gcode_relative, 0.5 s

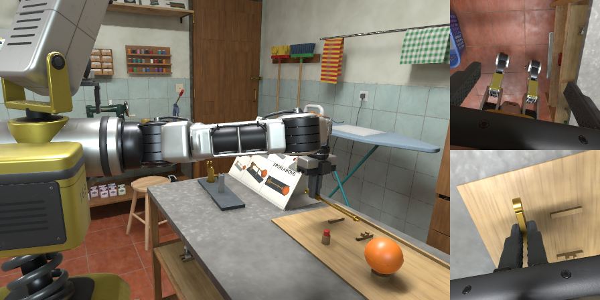R 177 -687 106, 0 -1 -100, 18 -98 1, 7. L 404 15 348, 0 0 -100, 0 -100 0, 110. Base. Camera -603 -216 472, 94 -22 -26, -23 -97 1

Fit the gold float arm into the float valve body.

T1 G91 G1 X52.0 Y117.9 Z34.1 A0.0 B0.0 C-0.8 S0.0
